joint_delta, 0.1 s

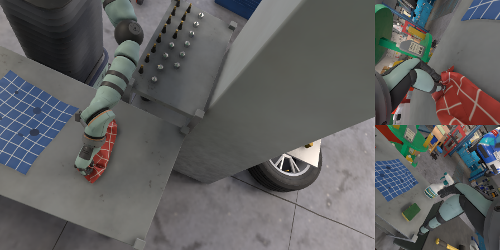R joints 141 44 -91 110 -110 93 -114, 404 23 1200, 0 0 -100, 100 0 0, 81, tips 13 -10 103, 18 89 104, 3 90 105. L joints 50 60 -32 56 74 -52 7, 644 523 896, 11 21 -97, -99 6 -9, 0, tips 11 -28 105, 16 -41 105, 4 -41 106. Torso joints 251. Camera 775 655 1765, -43 11 -90, -33 90 27

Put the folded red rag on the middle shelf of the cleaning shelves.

L496501501503498505500499t503481494i500510496m500507496
